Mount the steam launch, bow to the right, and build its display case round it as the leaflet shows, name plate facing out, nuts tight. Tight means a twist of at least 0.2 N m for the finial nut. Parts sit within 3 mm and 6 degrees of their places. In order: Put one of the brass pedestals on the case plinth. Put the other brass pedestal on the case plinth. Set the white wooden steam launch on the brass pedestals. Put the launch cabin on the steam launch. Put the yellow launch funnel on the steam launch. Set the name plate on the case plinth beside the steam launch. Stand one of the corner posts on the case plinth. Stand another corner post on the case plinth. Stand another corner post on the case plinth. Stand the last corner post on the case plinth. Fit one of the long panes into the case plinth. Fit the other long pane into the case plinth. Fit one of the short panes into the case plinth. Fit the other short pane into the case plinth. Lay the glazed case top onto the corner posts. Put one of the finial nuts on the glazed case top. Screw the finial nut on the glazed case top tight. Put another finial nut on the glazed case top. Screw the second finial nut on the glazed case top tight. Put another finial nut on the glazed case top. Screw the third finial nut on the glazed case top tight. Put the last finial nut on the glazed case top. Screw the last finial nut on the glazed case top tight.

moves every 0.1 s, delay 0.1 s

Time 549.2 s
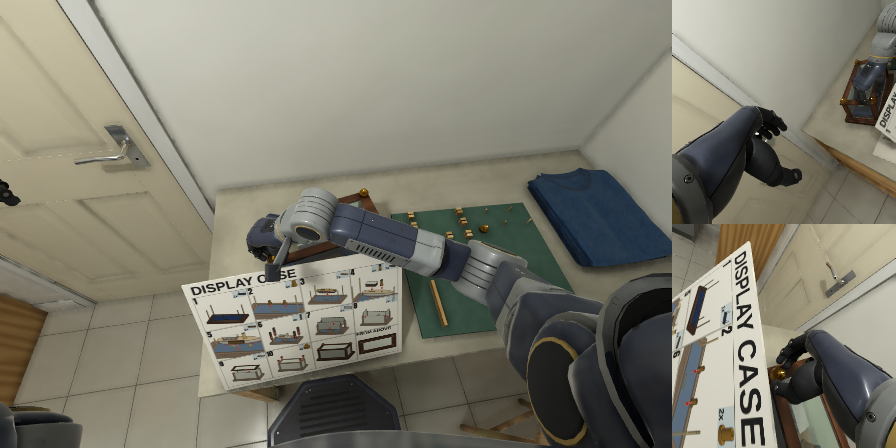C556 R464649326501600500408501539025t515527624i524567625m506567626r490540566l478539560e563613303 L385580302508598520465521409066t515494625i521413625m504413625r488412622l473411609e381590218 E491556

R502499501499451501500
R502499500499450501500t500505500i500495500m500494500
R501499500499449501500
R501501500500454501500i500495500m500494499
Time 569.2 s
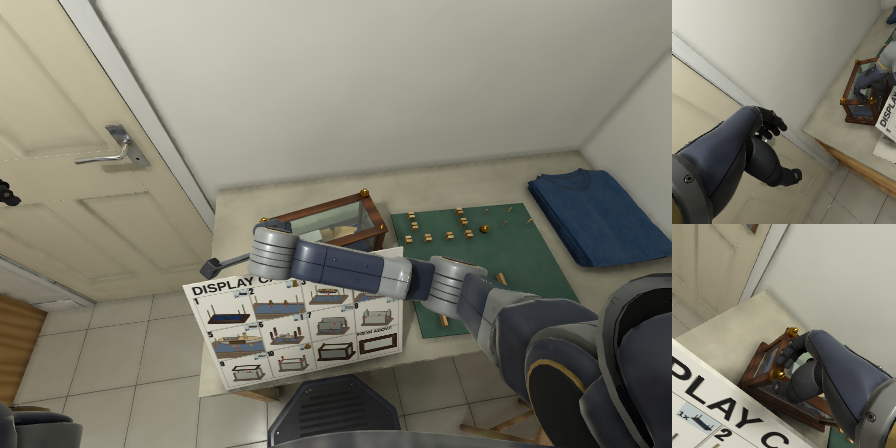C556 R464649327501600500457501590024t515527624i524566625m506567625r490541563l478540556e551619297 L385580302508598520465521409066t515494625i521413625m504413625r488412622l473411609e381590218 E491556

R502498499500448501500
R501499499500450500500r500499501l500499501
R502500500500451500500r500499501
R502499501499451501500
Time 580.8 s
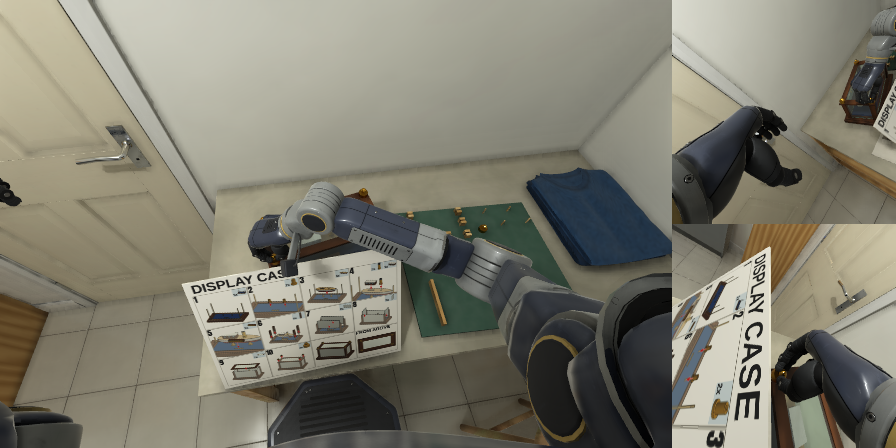C556 R463651327498600501404497528006t510536622i522552621m506561626r490542560l478540554e563614302 L384580303508598520465521409066t515494625i521413625m504413625r488412622l473411609e380590219 E491556

R501519501498534498500t509520493i499499500m499486494r500500499
R501519501498535498500
R502519501498535498500t510517495i500501501m499488495e480510487
R502519501497535498500t511512497i501504502m500491497e478506493
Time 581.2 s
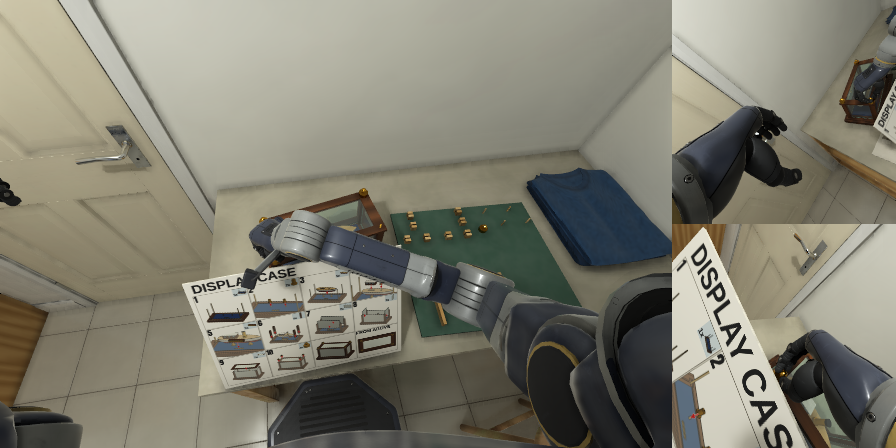C556 R463651328498600502426497567004t506536622i522550621m506560625r490542559l478540554e557621295 L384580303508598520465521409066t515494625i521413625m504413625r488412622l473411609e380590219 E491556

R502518500497533499500e477504496
R503518500498520499500
R503517500498507499500t513513498i500505503m499488496
Rt513513497i500504502
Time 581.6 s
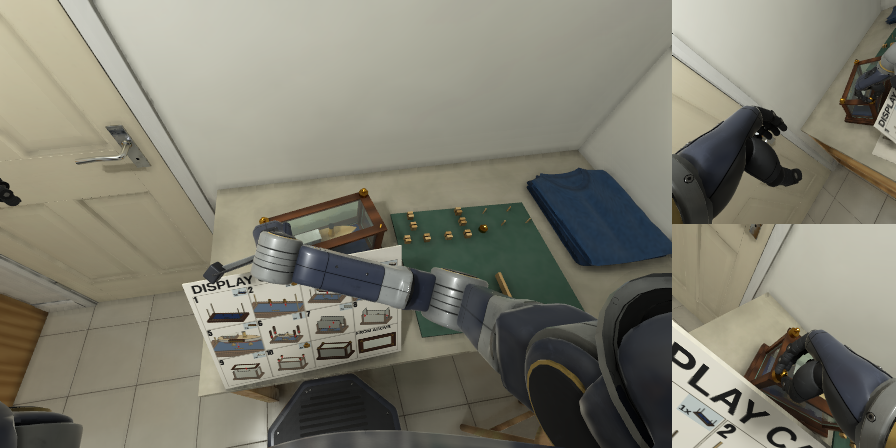C556 R463651328499600502464497593002t503538621i522548620m506562625r490542559l478540553e549622294 L385580303508598520465521409066t515494625i521413625m504413625r488412622l473411609e381590219 E491556

Rt513514496m499487495
Rt513515496i500503502
R503511500t513516496m500486495
R503505500498499498500t510513497i500502501m500489496r500500499l500501499
R503499500498495499500t503504499i500501500m500496498l500500499
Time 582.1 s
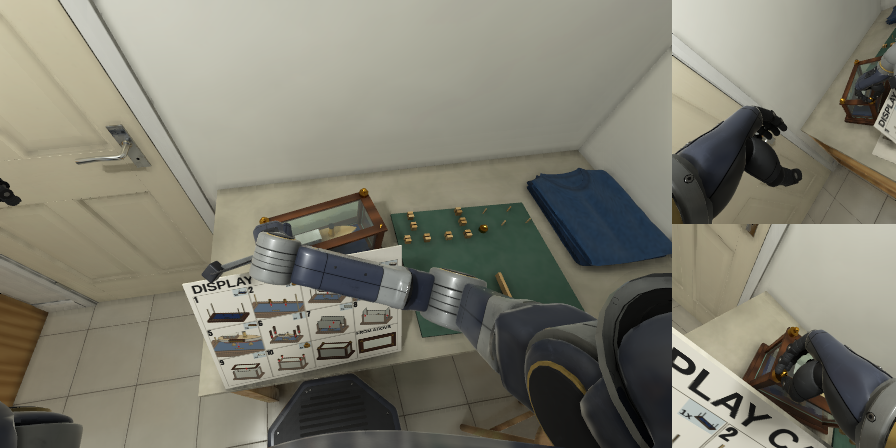C556 R463651328499600502467498594001t503538621i522548620m506562626r490542559l478540553e548622294 L385580303508598520465521409066t515494625i521413625m504413625r488412622l473411609e381590219 E491556

R503495500499493500500t499499499m499500499r500500501l500500501
R503494500500495500500t499498499i500502499m499502499r500500501l500499501
Rt499497500i500503500m500503500
Rt500496500i500503500m500505500
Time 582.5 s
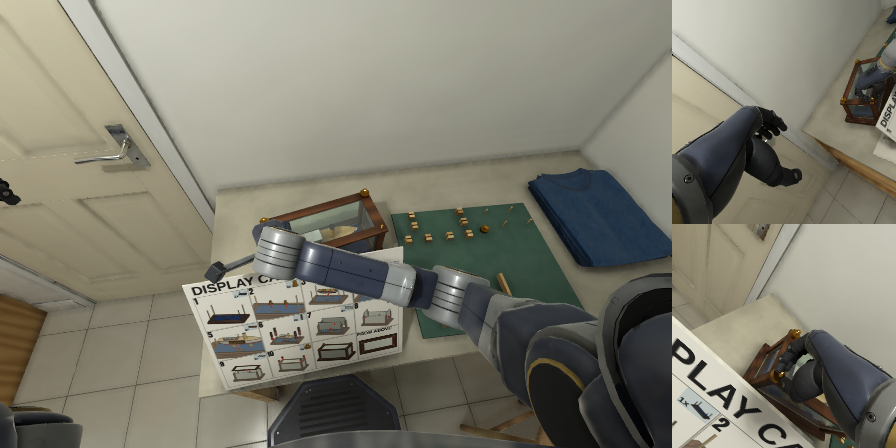C556 R464649326500600500460500592004t503537621i522550621m506562625r490542559l478540553e550621293 L385580303508598519465521409066t515494625i521413625m504413625r488412622l473411609e381590218 E491556

Rt505494502i501509503r500500502l501500502
R501500499500497500500t509494503i501513504m500502500r500500503
R501500499499481500500t509495503i502514504r499500503
R502500498499464500500t506497502i501506502l500500502e525496503
